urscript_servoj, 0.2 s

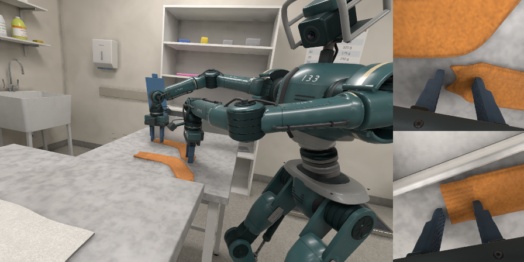R joints 100 50 -123 70 -72 71 -43, 525 -394 874, -5 3 -100, -84 55 6, 40. L joints 77 -12 -89 69 77 -85 81, 403 -166 874, 0 -7 -100, 0 -100 7, 41. Torso joints 386. Base. Camera 558 571 1177, -22 -94 -25, -97 21 9
servoj([1.7434, 0.8729, -2.1546, 1.2218, -1.2487, 1.2362, -0.7464]) # right
rq_move(161) # right
servoj([1.3367, -0.2177, -1.5554, 1.2045, 1.3455, -1.4793, 1.4207]) # left
rq_move(161) # left
set_torso([0.386])
set_base([0.000, 0.000, 0.0000])

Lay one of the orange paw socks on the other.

servoj([1.7338, 0.8674, -2.1542, 1.2099, -1.2398, 1.2391, -0.7550]) # right
servoj([1.3299, -0.2149, -1.5573, 1.2025, 1.3448, -1.4710, 1.4160]) # left
rq_move(160) # left
